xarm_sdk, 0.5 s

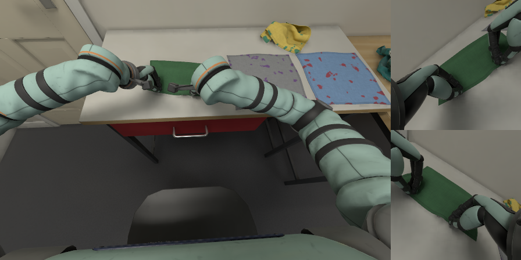R 495 -17 863, 7 25 -97, 98 -17 2, 0, tips 12 37 103, 17 43 105, 4 41 104. L 513 95 863, -3 -26 -96, -98 17 -2, 0, tips 12 -38 103, 17 -44 105, 3 -41 104. Base. Head -3 52. Camera 189 -4 1243, 41 -4 -91, -6 -100 1
right.set_servo_cartesian([494.8, -17.4, 863.4, 178.7, -14.8, 80.3])
right.set_gripper_position(0)
right.move_thumb(12.1, 36.8, 103.5)
right.move_index(17.4, 42.5, 105.0)
right.move_middle(4.2, 41.2, 104.1)
left.set_servo_cartesian([513.3, 95.1, 863.3, -178.9, -15.3, -100.2])
left.set_gripper_position(0)
left.move_thumb(12.0, -38.1, 103.2)
left.move_index(17.1, -43.8, 105.2)
left.move_middle(3.1, -41.2, 103.7)
base.move(0.0, 0.0, 0.0)
head.move(-3.3, 51.7)

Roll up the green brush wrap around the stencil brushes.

right.set_servo_cartesian([495.9, -18.5, 881.2, 178.7, -14.8, 80.3])
right.move_thumb(13.9, 47.6, 99.2)
right.move_index(16.7, 34.3, 101.5)
right.move_middle(4.2, 38.9, 103.1)
left.set_servo_cartesian([515.1, 95.9, 880.6, -179.0, -15.3, -100.1])
left.move_thumb(14.3, -48.7, 98.8)
left.move_index(16.7, -35.8, 101.8)
left.move_middle(3.3, -40.1, 103.6)
base.move(-0.2, 0.0, 0.0)
